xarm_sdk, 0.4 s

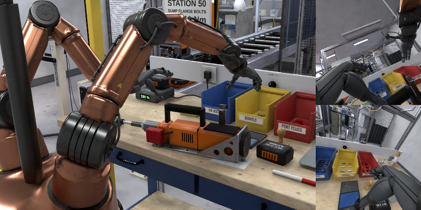R 686 -227 244, 31 40 -86, 78 -63 -2, 81, tips 12 -11 103, 17 89 104, 3 90 105, -11 90 102. L 521 -17 252, 66 -48 -57, -69 -11 -71, 81, tips 12 10 103, 17 -89 104, 4 -89 106, -11 -90 102. Camera -472 -811 619, 72 61 -33, 63 -77 -4
right.set_servo_cartesian([685.8, -227.3, 243.7, -179.0, -30.6, 50.6])
right.set_gripper_position(850)
right.move_thumb(12.5, -10.9, 103.1)
right.move_index(17.3, 89.2, 103.9)
right.move_middle(3.0, 89.8, 105.4)
right.move_ring(-10.5, 89.9, 102.3)
left.set_servo_cartesian([521.3, -16.7, 252.1, -128.7, -24.3, -107.8])
left.set_gripper_position(850)
left.move_thumb(12.3, 10.4, 103.1)
left.move_index(17.5, -89.1, 104.2)
left.move_middle(3.7, -89.2, 105.8)
left.move_ring(-10.8, -90.3, 102.3)

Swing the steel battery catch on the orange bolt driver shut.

right.set_servo_cartesian([676.3, -236.0, 273.2, -178.9, -30.5, 50.5])
right.move_thumb(12.3, -10.8, 103.2)
right.move_middle(3.0, 89.7, 105.5)
right.move_ring(-10.4, 89.8, 102.3)
left.set_servo_cartesian([521.6, -16.6, 251.9, -128.7, -24.3, -107.8])
left.move_thumb(12.3, 10.5, 103.1)
left.move_index(17.4, -89.3, 104.5)
left.move_middle(3.7, -89.4, 105.8)
left.move_ring(-10.7, -89.7, 101.8)
